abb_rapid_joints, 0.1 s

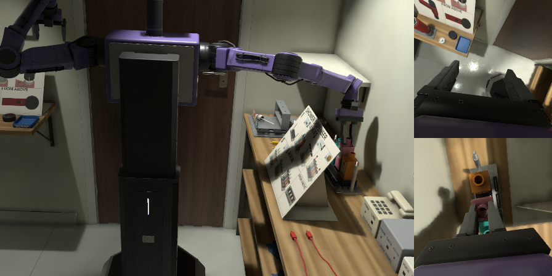R joints 80 135 76 79 -67 -99 -27, -45 -763 167, -35 -1 -94, -4 100 0, 23. L joints 105 124 127 138 -21 -136 -103, 257 449 450, 41 14 -90, 19 -98 -7, 94. Torso joints 824. Base. Camera -1540 -154 828, 91 -4 -41, -2 -100 5
T_ROB_R: MoveAbsJ [80.4,134.9,76.4,78.6,-66.6,-98.5,-26.9], vmax, fine, tool0;
T_ROB_R: g_MoveTo 22.6;
T_ROB_L: MoveAbsJ [104.8,124.0,126.9,138.0,-21.1,-136.3,-103.1], vmax, fine, tool0;
T_ROB_L: g_MoveTo 94.0;
Set_torso [824.3];
Set_base [0.0,0.0,0.0];

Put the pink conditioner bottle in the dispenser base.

T_ROB_R: MoveAbsJ [81.8,134.4,74.9,78.1,-67.6,-97.8,-27.0], vmax, fine, tool0;
T_ROB_R: g_MoveTo 0.4;
T_ROB_L: MoveAbsJ [104.7,123.9,127.0,138.0,-21.1,-136.3,-103.1], vmax, fine, tool0;
